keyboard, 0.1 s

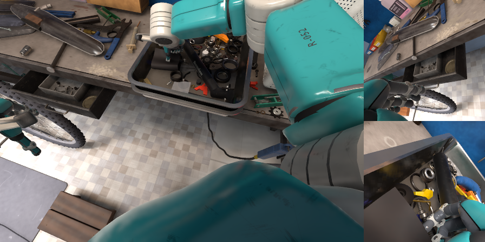R -34 324 403, -8 100 2, 28 0 96, 8, tips 11 18 72, 11 44 73, 4 29 47, -7 27 41, -14 26 37. L -241 227 104, 0 100 0, 49 0 -87, 63, tips 10 8 81, 14 -69 82, 3 -70 83, -8 -70 80, -19 -69 68. Camera 379, 0 88 48, 100 0 0

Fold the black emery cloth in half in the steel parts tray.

R> r1 w1 i3 z8 thumb -1 -4 1 index -1 3 0
